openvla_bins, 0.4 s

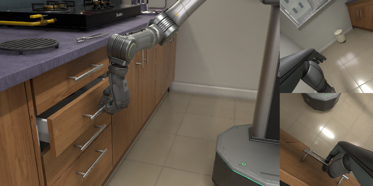R -134 56 998, -71 54 45, 63 77 6, 0, tips 18 48 147, 21 61 148, 8 52 76, -11 49 68, -26 49 61. L 704 -59 406, 0 93 35, 31 -34 89, 114, tips 18 13 147, 25 -124 148, 5 -125 149, -15 -125 145, -33 -123 122. Camera 998, 1 -94 -35

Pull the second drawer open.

200 137 106 126 131 121 0 128 128 128 128 128 128 128 129 127 127 129 127 128 129 127 128 128 128 128 128 128 255 128 128 128 128 128 128 128 128 128 128 128 128 128 128 128
